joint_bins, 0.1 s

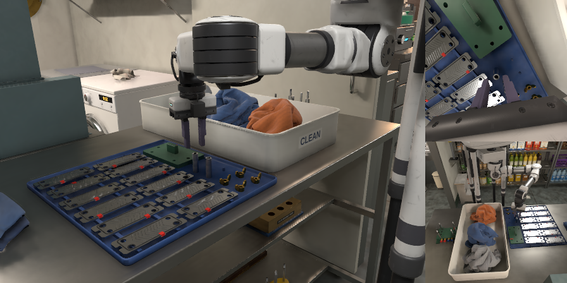R joints -68 95 94 128 89 84 -18, 619 25 89, 0 0 -100, -67 -74 0, 30. Torso joints 664. Base. Camera 205 821 403, 39 -86 -33, -91 -40 -3

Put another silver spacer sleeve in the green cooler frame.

129 125 134 127 134 125 128 69 128 128 128 128
